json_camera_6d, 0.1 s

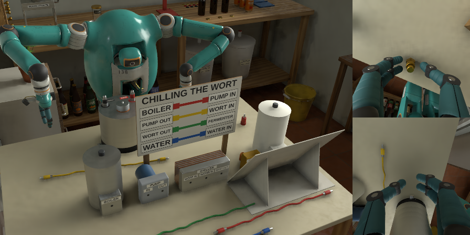R -546 19 1597, -2 84 55, -49 -49 72, 21, tips 0 -20 146, 12 19 147, -12 18 146. L 45 -46 2031, -3 84 55, -64 41 -65, 36, tips 0 27 145, 12 -26 146, -12 -26 147. Base. Camera 1877, 2 -84 -55
{"right": {"position": [-0.546, 0.019, 1.597], "rotation": [-0.874, 0.252, -0.416, -0.486, -0.489, 0.725], "gripper": 0.021, "thumb": [0.000, -0.020, 0.146], "index": [0.012, 0.019, 0.147], "middle": [-0.012, 0.018, 0.146]}, "left": {"position": [0.045, -0.046, 2.031], "rotation": [0.767, 0.368, -0.525, -0.641, 0.408, -0.651], "gripper": 0.036, "thumb": [0.000, 0.027, 0.145], "index": [0.012, -0.026, 0.146], "middle": [-0.012, -0.026, 0.147]}, "base": [0.000, 0.000, 0.000]}

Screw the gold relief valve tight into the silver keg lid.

{"right": {"position": [-0.546, 0.019, 1.597], "rotation": [-0.874, 0.252, -0.416, -0.486, -0.489, 0.725], "gripper": 0.021, "thumb": [0.000, -0.020, 0.145], "index": [0.012, 0.019, 0.147], "middle": [-0.012, 0.018, 0.146]}, "left": {"position": [0.045, -0.046, 2.031], "rotation": [0.767, 0.368, -0.525, -0.641, 0.408, -0.651], "gripper": 0.026, "thumb": [0.000, 0.023, 0.145], "index": [0.012, -0.021, 0.146], "middle": [-0.012, -0.021, 0.147]}, "base": [0.000, 0.000, 0.000]}
